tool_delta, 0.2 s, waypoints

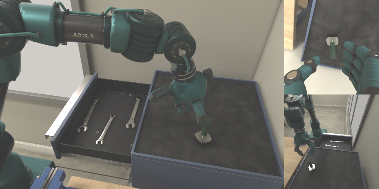R 159 475 512, 33 94 8, -25 0 97, 49, tips 0 -34 144, 35 33 147, 12 33 147, -12 33 147, -35 33 147. Camera 746, 0 63 78, 100 -1 0

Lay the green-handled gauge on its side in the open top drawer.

R491502516500500500490t500504500i500496500m500496500r500496500l500496500
